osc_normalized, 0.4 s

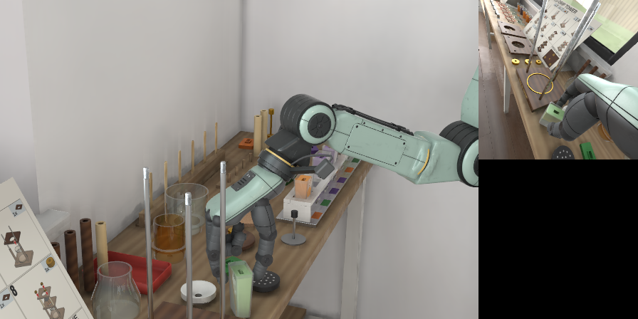R -4 593 73, -14 1 -99, 4 100 0, 23, tips 19 27 149, 20 85 150, 8 52 89, -13 48 80. Base. Camera -1054 955 681, 88 -30 -35, -32 -95 1

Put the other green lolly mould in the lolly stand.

[0.000, 0.000, 0.000, 0.000, 0.000, 0.000, 0.79, 0.002, 0.027, 0.000, 0.008, -0.042, 0.001, 0.000, 0.000, 0.000, 0.000, 0.000, 0.000, 0.000, 0.000, 0.000]
